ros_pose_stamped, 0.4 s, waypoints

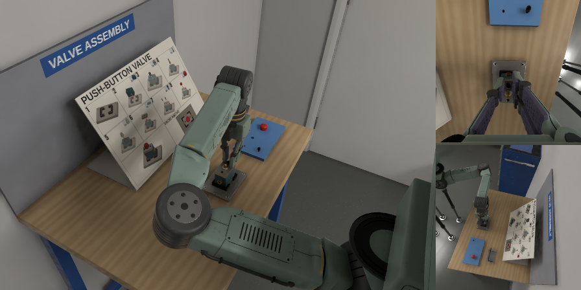R 627 -245 944, 0 0 -100, -100 0 0, 15. Base. Camera 340 411 1628, 33 -67 -67, -88 -47 3
pose: {position: {x: 0.6272, y: -0.2453, z: 0.9438}, orientation: {x: -0.707, y: 0.707, z: -0.003, w: 0.000}}
gripper: {position: 0.0147}
base: {forward: 0.0000, left: 0.0000, turn_left: 0.000}

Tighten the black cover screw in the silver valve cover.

pose: {position: {x: 0.6325, y: -0.2429, z: 0.9439}, orientation: {x: -0.947, y: 0.321, z: -0.002, w: 0.002}}
gripper: {position: 0.0129}
base: {forward: 0.0001, left: 0.0000, turn_left: 0.000}
